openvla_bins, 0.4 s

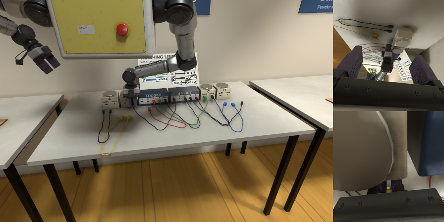R -205 -47 1144, 2 89 46, 99 -9 13, 12. L -571 -217 946, 48 74 47, -15 -46 88, 94. Base. Camera 1270, -2 -88 -47

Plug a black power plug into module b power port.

128 126 132 130 128 128 0 128 128 128 128 128 128 255 128 128 128
